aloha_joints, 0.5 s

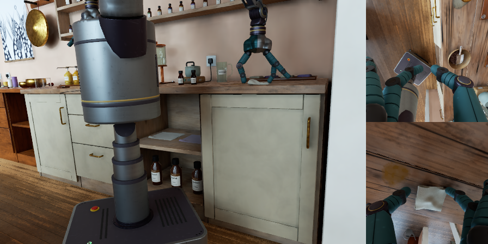R joints -29 70 -19 76 1 44 48, 745 87 930, -2 1 -100, 89 -46 -3, 111, tips 0 -67 232, 37 164 206, 0 72 234, -37 160 211. L joints -6 15 -129 133 34 44 74, -119 602 1176, 0 1 -100, 79 61 0, 22, tips 0 27 232, 37 -160 210, 0 -24 234, -37 -164 207. Torso joints 241. Camera -14 -1203 992, 24 95 -20, 97 -25 -5
[-0.111, 0.270, -2.257, 2.316, 0.587, 0.766, 1.283, 0.11, 0.000, 0.027, 0.232, 0.037, -0.160, 0.210, 0.000, -0.024, 0.234, -0.037, -0.164, 0.207, -0.505, 1.220, -0.335, 1.324, 0.012, 0.762, 0.841, 0.55, 0.000, -0.067, 0.232, 0.037, 0.164, 0.206, 0.000, 0.072, 0.234, -0.037, 0.160, 0.211, 0.241]

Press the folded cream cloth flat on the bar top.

[-0.111, 0.269, -2.257, 2.315, 0.586, 0.766, 1.283, 0.11, 0.000, 0.026, 0.232, 0.037, -0.165, 0.205, 0.000, -0.023, 0.234, -0.037, -0.163, 0.207, -0.503, 1.218, -0.327, 1.333, 0.017, 0.767, 0.839, 0.53, 0.000, -0.068, 0.232, 0.037, 0.164, 0.206, 0.000, 0.068, 0.235, -0.037, 0.166, 0.204, 0.241]
